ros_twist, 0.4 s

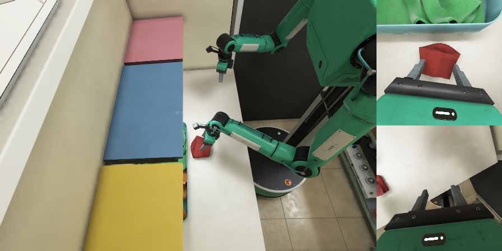R 446 -178 201, 0 1 -100, -33 -94 -1, 60. L 547 171 74, 36 4 -93, -9 -99 -8, 74. Base. Camera 522 616 1027, 10 -49 -86, -99 -7 -8

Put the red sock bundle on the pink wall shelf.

right_twist: {linear: {x: 0.000, y: 0.000, z: 0.000}, angular: {x: 0.00, y: 0.00, z: 0.00}}
right_gripper: {position: 0.060}
left_twist: {linear: {x: 0.011, y: 0.012, z: -0.072}, angular: {x: -0.12, y: -0.07, z: -0.04}}
left_gripper: {position: 0.074}
cmd_vel: {linear: {x: 0.000, y: 0.000}, angular: {z: 0.000}}
